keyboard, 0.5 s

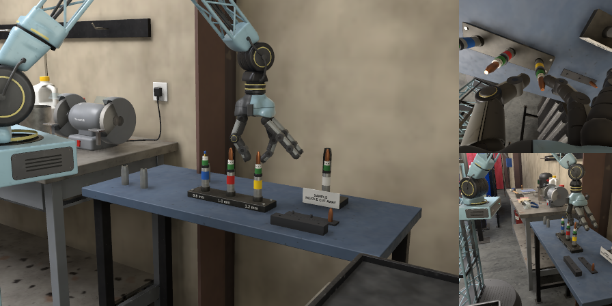R 74 292 1377, 1 100 0, 96 -1 -28, 25, tips 0 -23 176, 30 125 157, 0 25 179, -30 124 157. Camera 449, 0 20 98, 100 0 0

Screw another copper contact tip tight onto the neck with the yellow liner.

> d26 s10 x5 thumb 0 -1 0 middle 0 -1 -1
